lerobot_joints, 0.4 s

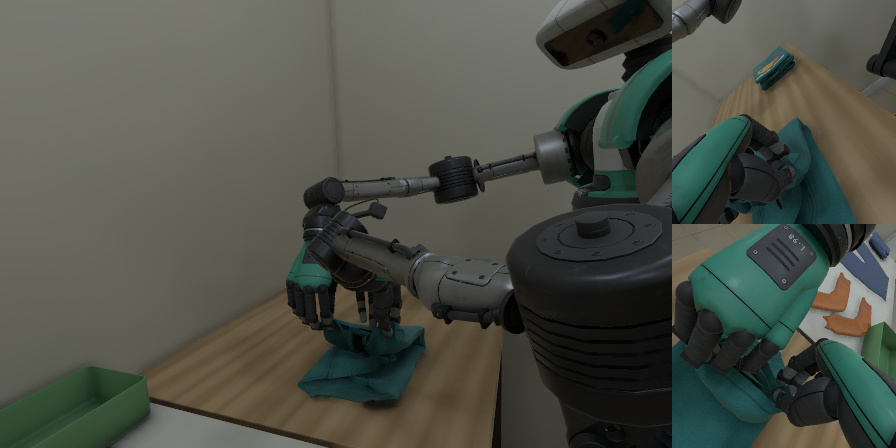R joints 84 8 -81 66 91 -70 -39, 518 89 890, 0 -19 -98, -4 98 -19, 0, tips 16 44 122, 22 56 125, 4 54 125, -13 50 122, -28 52 109. L joints 61 59 -65 110 110 -60 -59, 411 98 888, -1 -19 -98, 9 98 -19, 0, tips 16 -45 122, 21 -59 126, 4 -55 125, -13 -51 122, -28 -53 109. Torso joints 247. Base. Camera 258 718 1160, 35 -93 -15, -94 -34 -6
{"right_j1.pos": 84.0, "right_j2.pos": 7.9, "right_j3.pos": -81.0, "right_j4.pos": 65.5, "right_j5.pos": 91.4, "right_j6.pos": -70.5, "right_j7.pos": -38.5, "right_grip.pos": 0, "right_thumb_x.pos": 15.5, "right_thumb_y.pos": 44.4, "right_thumb_z.pos": 122.1, "right_index_x.pos": 21.7, "right_index_y.pos": 56.4, "right_index_z.pos": 125.5, "right_middle_x.pos": 3.8, "right_middle_y.pos": 54.4, "right_middle_z.pos": 124.7, "right_ring_x.pos": -12.8, "right_ring_y.pos": 50.0, "right_ring_z.pos": 121.8, "right_little_x.pos": -27.9, "right_little_y.pos": 52.1, "right_little_z.pos": 109.3, "left_j1.pos": 60.6, "left_j2.pos": 58.6, "left_j3.pos": -64.9, "left_j4.pos": 109.7, "left_j5.pos": 110.2, "left_j6.pos": -59.8, "left_j7.pos": -59.2, "left_grip.pos": 0, "left_thumb_x.pos": 15.7, "left_thumb_y.pos": -44.8, "left_thumb_z.pos": 122.0, "left_index_x.pos": 20.7, "left_index_y.pos": -59.2, "left_index_z.pos": 125.7, "left_middle_x.pos": 4.4, "left_middle_y.pos": -54.8, "left_middle_z.pos": 124.5, "left_ring_x.pos": -12.6, "left_ring_y.pos": -51.4, "left_ring_z.pos": 122.0, "left_little_x.pos": -28.0, "left_little_y.pos": -53.1, "left_little_z.pos": 109.4, "t1.pos": 246.7, "forward.pos": 0.0, "left.pos": 0.0, "turn_left.pos": 0.0}

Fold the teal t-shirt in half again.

{"right_j1.pos": 82.0, "right_j2.pos": 3.5, "right_j3.pos": -82.2, "right_j4.pos": 60.2, "right_j5.pos": 89.4, "right_j6.pos": -68.2, "right_j7.pos": -39.2, "right_grip.pos": 0, "right_thumb_x.pos": 17.7, "right_thumb_y.pos": 57.5, "right_thumb_z.pos": 116.7, "right_index_x.pos": 20.4, "right_index_y.pos": 44.0, "right_index_z.pos": 120.5, "right_middle_x.pos": 4.2, "right_middle_y.pos": 49.9, "right_middle_z.pos": 122.7, "right_ring_x.pos": -12.8, "right_ring_y.pos": 50.6, "right_ring_z.pos": 121.8, "right_little_x.pos": -27.8, "right_little_y.pos": 52.9, "right_little_z.pos": 109.3, "left_j1.pos": 56.8, "left_j2.pos": 60.0, "left_j3.pos": -64.3, "left_j4.pos": 106.5, "left_j5.pos": 112.8, "left_j6.pos": -59.7, "left_j7.pos": -66.6, "left_grip.pos": 0, "left_thumb_x.pos": 17.1, "left_thumb_y.pos": -57.9, "left_thumb_z.pos": 115.9, "left_index_x.pos": 20.0, "left_index_y.pos": -45.5, "left_index_z.pos": 120.5, "left_middle_x.pos": 3.9, "left_middle_y.pos": -51.4, "left_middle_z.pos": 123.1, "left_ring_x.pos": -12.6, "left_ring_y.pos": -51.3, "left_ring_z.pos": 122.0, "left_little_x.pos": -27.9, "left_little_y.pos": -53.7, "left_little_z.pos": 109.4, "t1.pos": 246.7, "forward.pos": 0.0, "left.pos": 0.0, "turn_left.pos": 0.0}
